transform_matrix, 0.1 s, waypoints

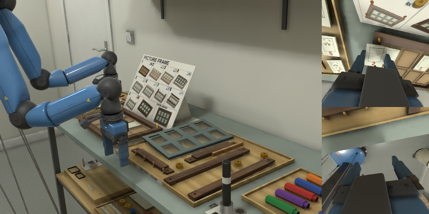R 442 -394 941, 0 0 -100, 36 -93 0, 94. L 496 264 910, -1 1 -100, 37 -93 -1, 55. Base. Camera 365 -1520 1470, 19 93 -31, 97 -22 -5
right matrix: 0.931 0.365 0.003 0.442 0.365 -0.931 0.001 -0.394 0.003 0.000 -1.000 0.941; gripper: 0.094
left matrix: 0.928 0.372 -0.007 0.496 0.372 -0.928 0.007 0.264 -0.004 -0.009 -1.000 0.910; gripper: 0.055
base: 0.000 0.000 0.000

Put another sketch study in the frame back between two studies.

right matrix: 0.931 0.365 0.003 0.442 0.365 -0.931 0.002 -0.394 0.003 0.000 -1.000 0.941
left matrix: 0.909 0.418 0.003 0.517 0.418 -0.909 0.000 0.181 0.002 0.001 -1.000 0.910; gripper: 0.048
